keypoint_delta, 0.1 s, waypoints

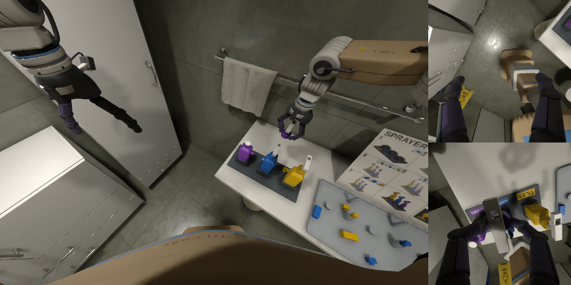R 307 458 398, 1 100 2, 57 1 -82, 29, tips 0 -23 145, 0 23 146. L -268 261 242, 0 100 0, 100 0 3, 126, tips 0 75 146, 0 -74 147. Base. Camera 687, 0 79 61, 100 0 0

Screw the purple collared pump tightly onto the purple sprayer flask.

R417503507503500481501499518t500513496i500480493 L500500500500500500500500500 B500500500
